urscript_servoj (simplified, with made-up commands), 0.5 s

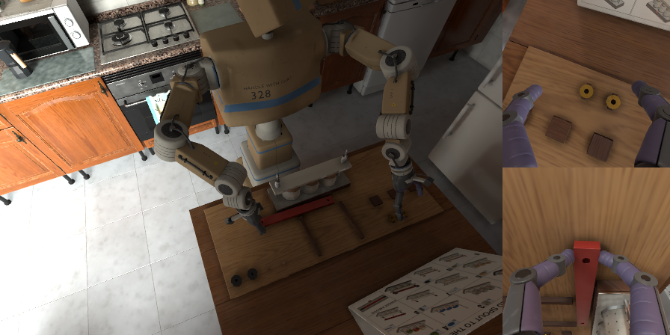R joints 98 30 -112 79 -60 19 -35, 467 -218 32, 1 26 -97, -100 3 0, 25, tips 0 -21 146, 0 21 146. L joints 105 10 -126 62 -59 -4 -101, 617 261 88, 49 22 -85, 40 -92 0, 109, tips 0 64 146, 0 -62 147. Torso joints 525. Base. Camera 860 -330 963, -55 14 -82, 35 94 -7
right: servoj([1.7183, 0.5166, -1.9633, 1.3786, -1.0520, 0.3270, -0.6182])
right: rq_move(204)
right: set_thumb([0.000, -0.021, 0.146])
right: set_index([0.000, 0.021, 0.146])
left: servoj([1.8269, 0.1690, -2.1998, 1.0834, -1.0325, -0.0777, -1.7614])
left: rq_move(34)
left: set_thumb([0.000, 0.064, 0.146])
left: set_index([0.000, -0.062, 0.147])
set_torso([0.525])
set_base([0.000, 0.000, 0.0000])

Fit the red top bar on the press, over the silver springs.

right: servoj([1.7551, 0.6410, -2.0509, 1.3575, -1.0323, 0.3917, -0.7596])
right: rq_move(236)
right: set_thumb([0.000, 0.000, 0.137])
right: set_index([0.000, -0.007, 0.133])
left: servoj([1.8237, 0.1682, -2.2008, 1.0811, -1.0306, -0.0785, -1.7617])
left: set_index([0.000, -0.063, 0.147])
set_torso([0.526])
set_base([0.000, 0.000, 0.0001])
